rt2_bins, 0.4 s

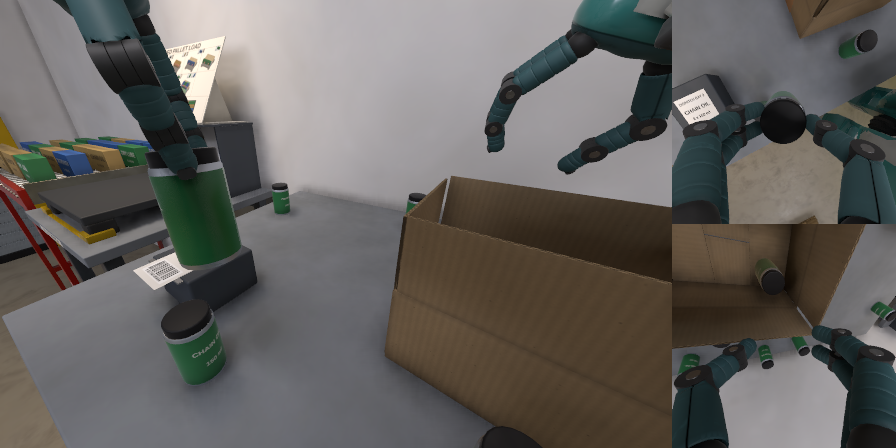R 464 -217 1038, 45 10 -89, 38 88 29, 58, tips 0 -38 145, 12 37 146, -12 37 147. L 382 116 1044, 1 -23 -97, -87 -47 11, 41, tips 0 29 145, 12 -28 146, -12 -29 146. Base. Head 0 26. Camera 200 0 1073, 90 0 -44, 0 -100 0

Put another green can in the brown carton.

0 150 93 110 124 153 128 138 128 128 128 128 128 128 128 128 128 126 43 158 127 131 126 204 128 127 128 128 129 128 128 128 128 128 128 128 128 128
